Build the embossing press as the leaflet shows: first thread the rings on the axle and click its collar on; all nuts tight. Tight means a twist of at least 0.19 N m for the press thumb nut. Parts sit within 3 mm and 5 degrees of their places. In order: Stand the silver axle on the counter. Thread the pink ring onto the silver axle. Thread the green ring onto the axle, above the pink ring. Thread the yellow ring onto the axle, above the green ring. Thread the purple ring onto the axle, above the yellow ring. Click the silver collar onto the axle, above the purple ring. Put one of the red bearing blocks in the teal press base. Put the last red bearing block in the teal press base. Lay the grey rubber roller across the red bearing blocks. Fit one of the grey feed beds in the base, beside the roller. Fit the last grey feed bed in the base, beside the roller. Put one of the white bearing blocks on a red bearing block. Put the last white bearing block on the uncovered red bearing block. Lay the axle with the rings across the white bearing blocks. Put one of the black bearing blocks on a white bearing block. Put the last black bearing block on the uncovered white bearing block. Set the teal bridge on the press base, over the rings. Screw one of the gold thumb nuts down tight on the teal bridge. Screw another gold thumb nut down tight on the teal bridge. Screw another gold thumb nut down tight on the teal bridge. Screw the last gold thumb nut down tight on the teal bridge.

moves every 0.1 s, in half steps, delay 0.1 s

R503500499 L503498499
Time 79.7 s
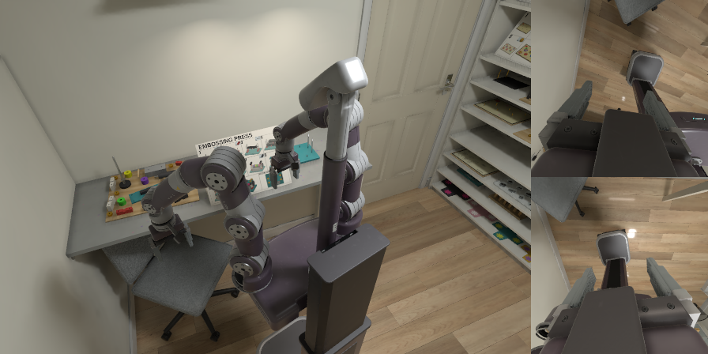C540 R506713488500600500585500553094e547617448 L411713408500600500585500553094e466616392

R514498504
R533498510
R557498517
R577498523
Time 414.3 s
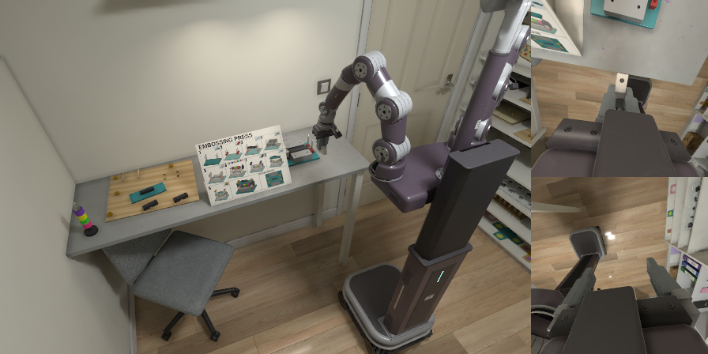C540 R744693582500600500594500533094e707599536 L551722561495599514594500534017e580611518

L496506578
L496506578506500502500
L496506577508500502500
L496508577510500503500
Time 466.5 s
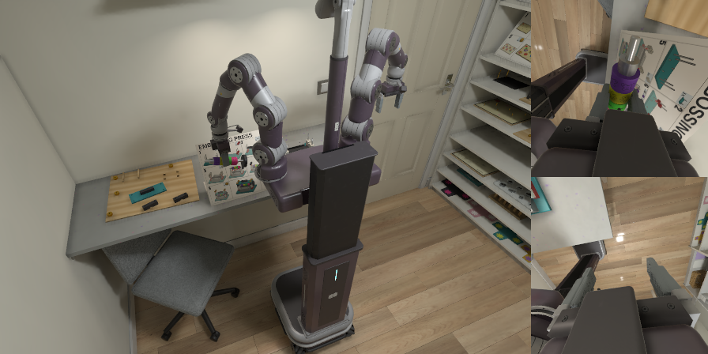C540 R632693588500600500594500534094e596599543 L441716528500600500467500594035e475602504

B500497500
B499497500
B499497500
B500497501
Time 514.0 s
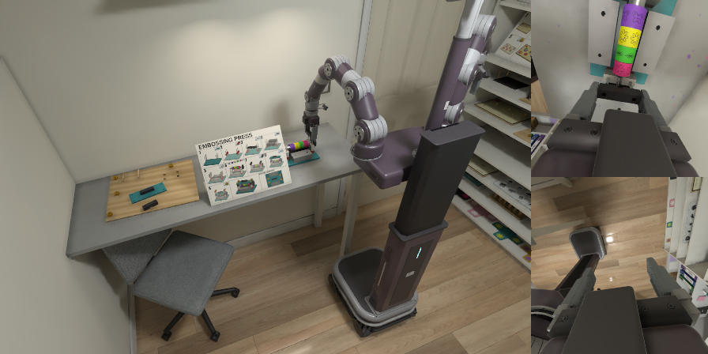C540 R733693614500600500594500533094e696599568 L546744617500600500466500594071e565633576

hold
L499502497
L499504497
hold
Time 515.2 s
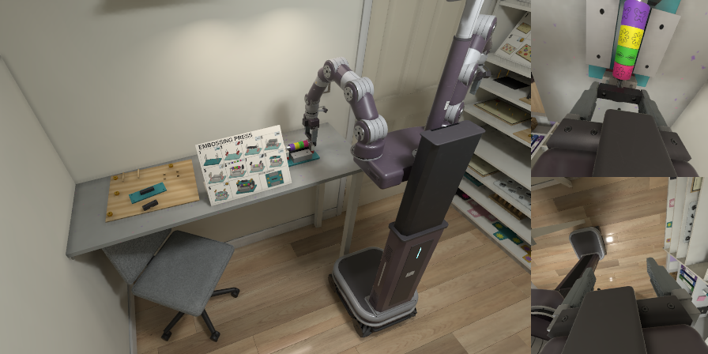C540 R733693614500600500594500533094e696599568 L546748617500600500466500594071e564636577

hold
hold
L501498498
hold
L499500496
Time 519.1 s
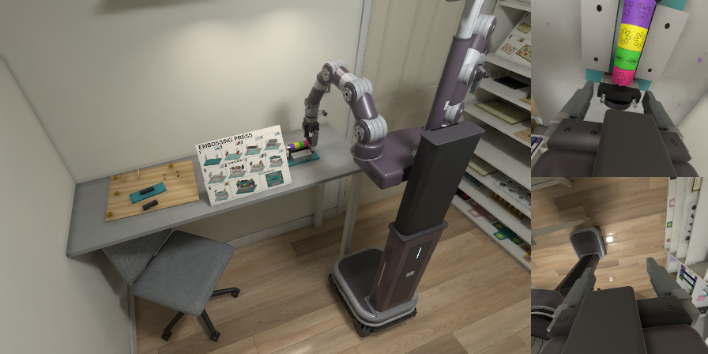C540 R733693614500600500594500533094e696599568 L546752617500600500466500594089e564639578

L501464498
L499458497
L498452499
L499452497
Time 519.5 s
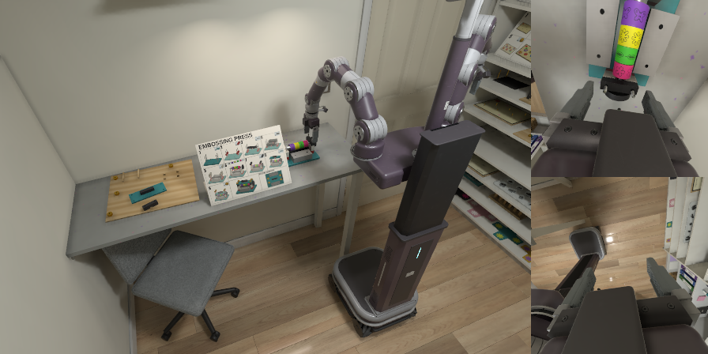C540 R733693614500600500594500533094e696599568 L546744617500600501466500594089e565633576

L499454497
L499458497
L499474497
hold
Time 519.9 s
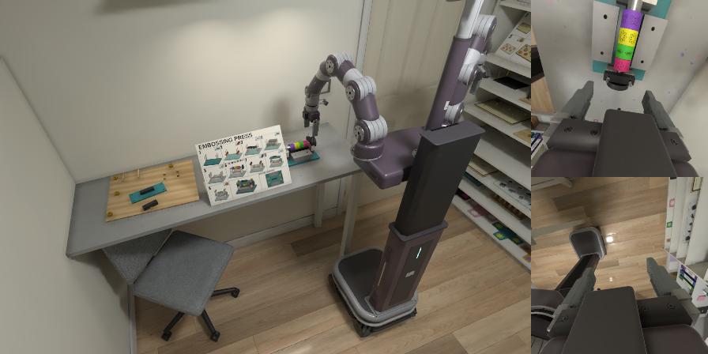C540 R733693614500600500594500533094e696599568 L546735617500600501466499594089e567628573

hold
hold
L501494484500508500500
L502488469500516500500
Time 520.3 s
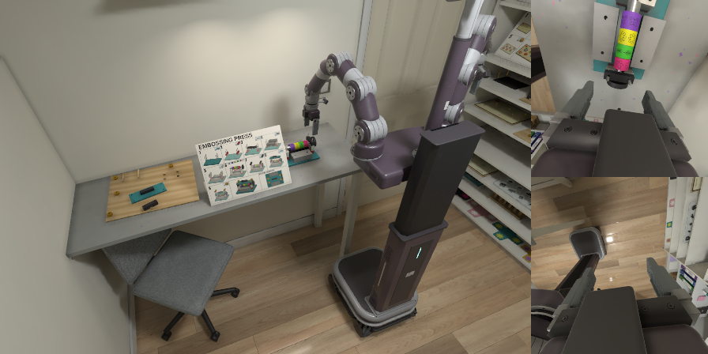C540 R733693614500600500594500533094e696599568 L546735617500600500467500594089e567627572

L501482458500522500500
L500478449500528500500
L500478443498532499500
L499478445498532499500
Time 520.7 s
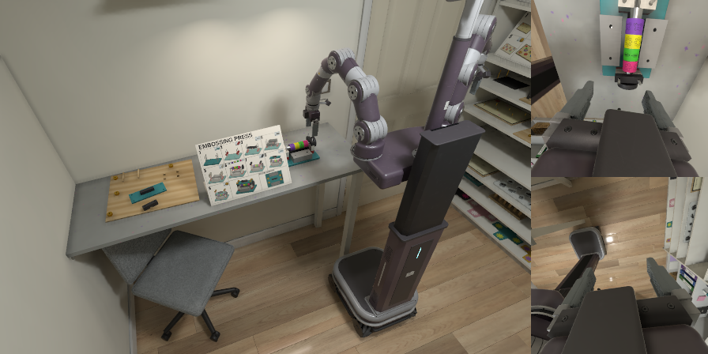C540 R733693613500600500594500533094e696599568 L546731607500600501485499599089e567621565

L496478446498532499500
L496480446498532499497
L498482447498530499507
L500484449500530500490
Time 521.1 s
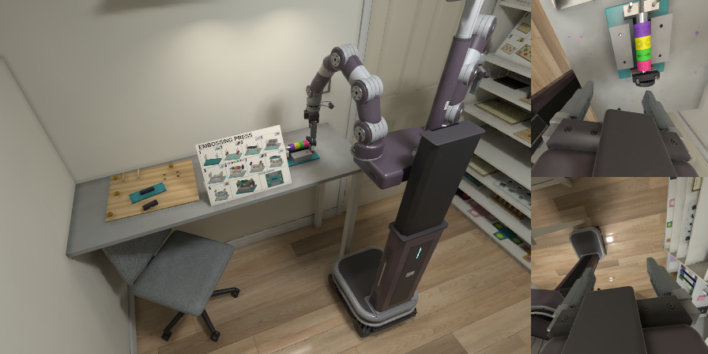C540 R733693614500600500594500533094e696599568 L546726596500600500510500600086e568615557

L498488455500532500494
L497490459497532501491
L497490459497532501500
L495492458498530499489
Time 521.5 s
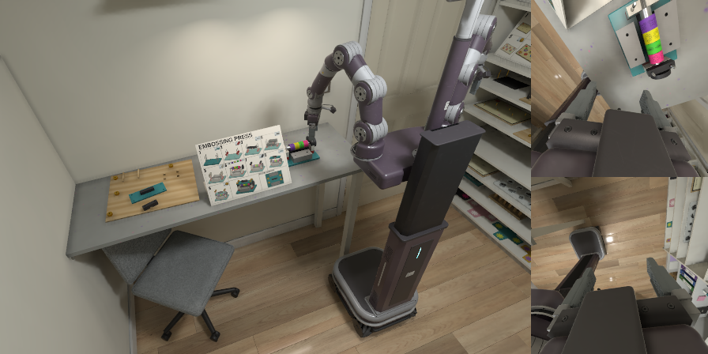C540 R733693613500600500594500533094e696599568 L546724587500600500534500594080e570611551

L495494458500530500500
L497494459500532500483
L497492459498532499500
L497492459498530499494
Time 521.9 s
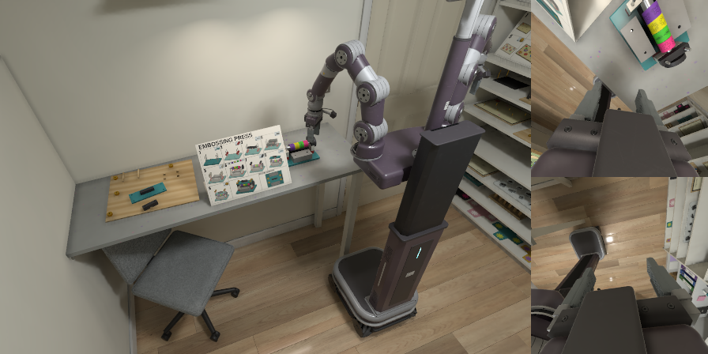C540 R733693613500600500594500533094e696599568 L545723578500600500556500583063e570609545

L496492461500530500500
L494492460500532500494
L495492458498532499500
L495492458497532501495
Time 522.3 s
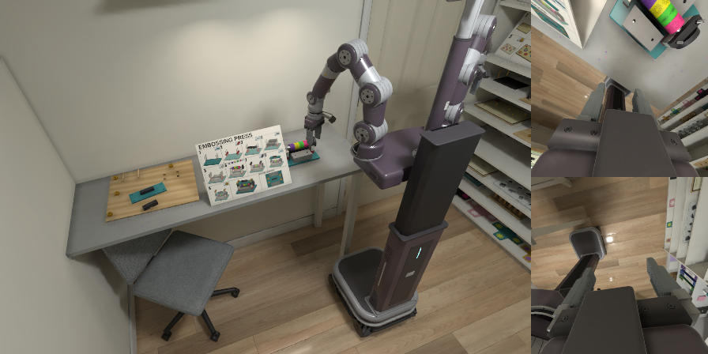C540 R733693613500600500594500533094e696599568 L544721569500600500574499567051e571607539

L494494460499530502500
L496494461500530500494
L497492459498532499500
L496492461498530499500
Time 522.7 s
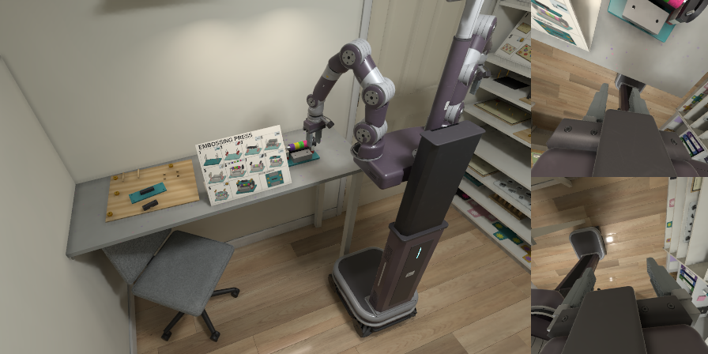C540 R733693613500600500594500533094e696599568 L543720561500600500588500548040e573605534

L495494469500522500500
L495496482499514502500
L499498491
L501498498498502499503
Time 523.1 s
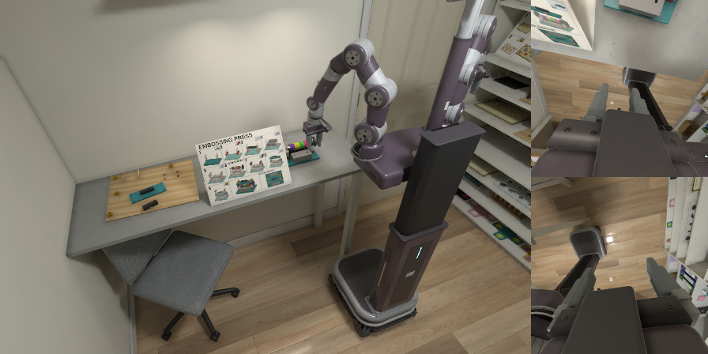C540 R733693613500600500594500533094e696599568 L542719555500600500594500534040e574604532

hold
L498500499
L499500497500498500495
hold
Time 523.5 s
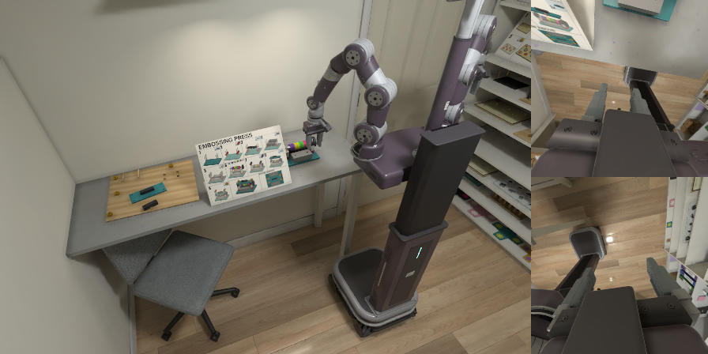C540 R733693613500600500594500533094e696599568 L542719555500600500594500534043e574604532

hold
hold
B500502500
B500506500
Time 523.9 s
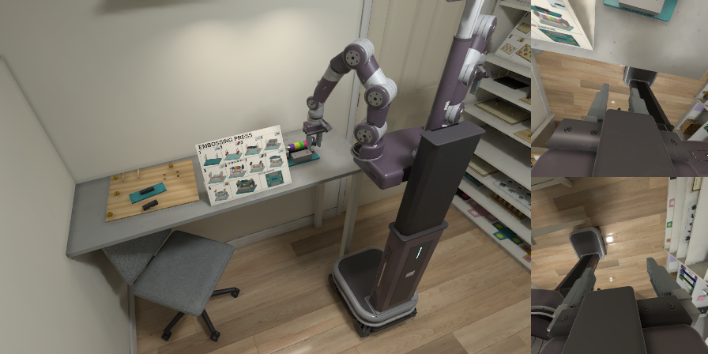C540 R733693613500600500594500533094e696599568 L542718555500600500594500534038e573604532

B500513500
B500520500
B500527500
B501534500
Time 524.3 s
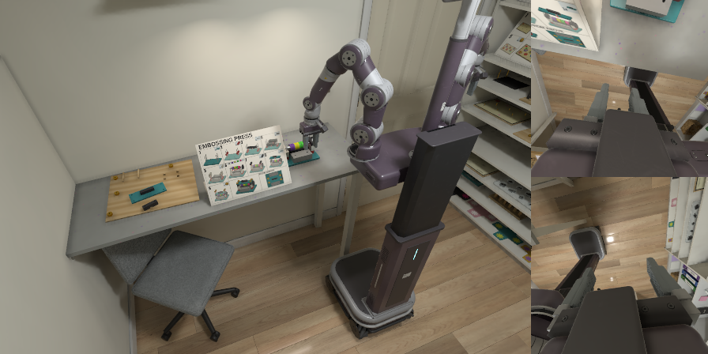C540 R726693611500600500594500533094e688599565 L535718552500600499594500534038e565604529

B501540500
B500546500
B500551501
B501555501
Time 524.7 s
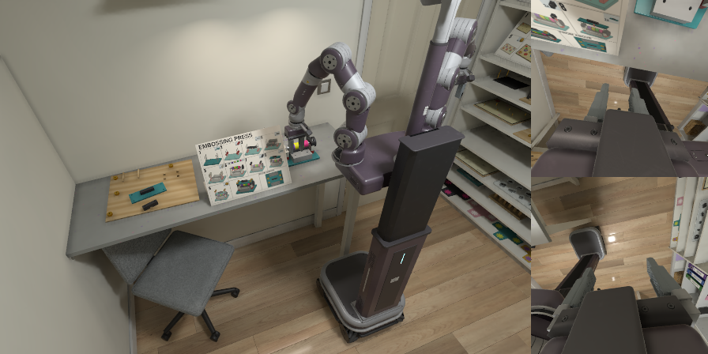C540 R707693604500600500594500533094e669599559 L516718546500600499594500534038e547604522

B501559500
B500563500
B500567500
B501569500
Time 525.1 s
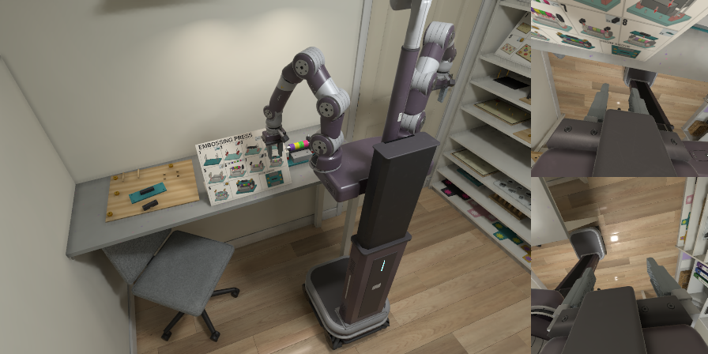C540 R680693595500600500594500534094e643599550 L489718537500600499594500534038e521604513

B501570501
B500571501
B500572500
B501571500
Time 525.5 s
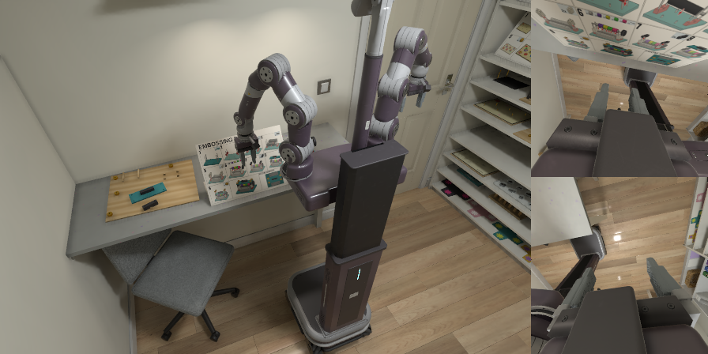C540 R650693585500600500594500534094e613599540 L459719526500600500594500534038e491604503

B501569500
B501567501
B501566501
B501563500
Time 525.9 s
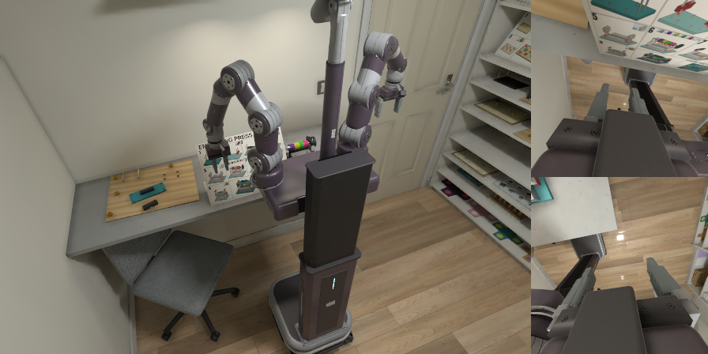C540 R621693575500600500594500534094e584599530 L431719516500600500594500535038e462604493

B500558500
B500554500
B500549500
B501544500
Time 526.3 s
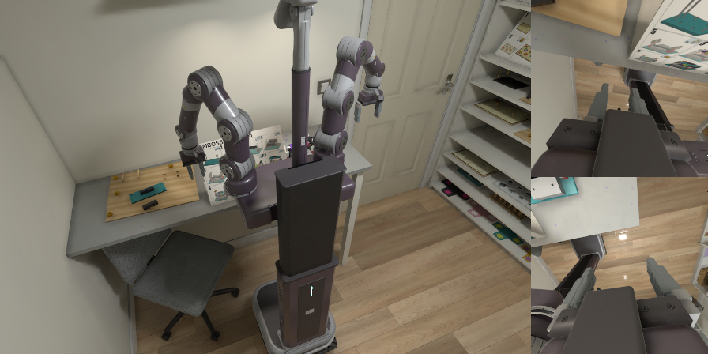C540 R598693567500600500594500534094e562599522 L408719508500600500594500535038e440604485

B501538500
B500532500
B500525501
B500518501
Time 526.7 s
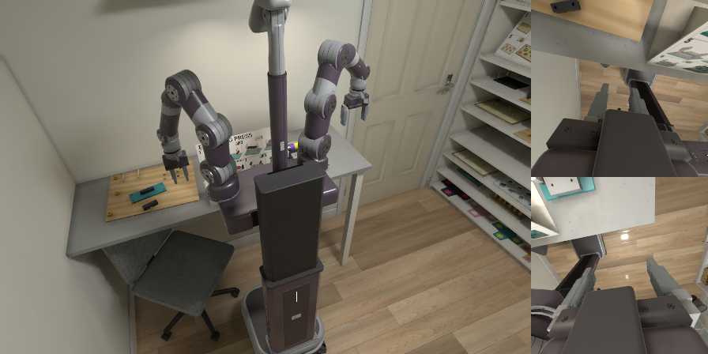C540 R584692563500600500594500534094e548599517 L394719503501600500594500535038e426604480

B500511500
hold
hold
hold
